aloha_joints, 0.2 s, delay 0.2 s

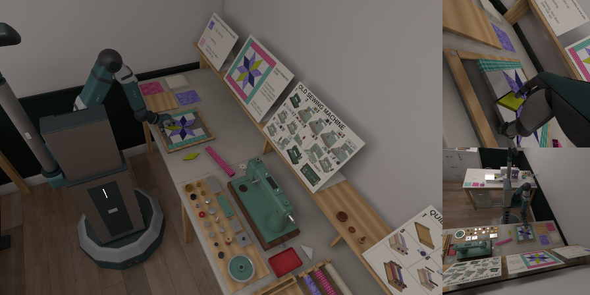R joints 80 29 143 -39 -16, 142 -426 30, -13 -23 -96, 39 -91 16, 41, tips 15 8 125, 15 85 126, 6 43 74. Torso joints 558. Base. Camera -1041 -127 1247, 57 -32 -75, -42 -90 7
[1.393, 0.504, 2.491, -0.687, -0.282, 0.43, 0.015, 0.008, 0.125, 0.015, 0.085, 0.126, 0.006, 0.043, 0.074, 0.558, 0.000, 0.000, 0.000]

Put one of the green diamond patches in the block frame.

[1.395, 0.510, 2.474, -0.678, -0.283, 0.42, 0.015, 0.008, 0.125, 0.015, 0.085, 0.126, 0.006, 0.043, 0.074, 0.558, 0.000, 0.000, 0.000]
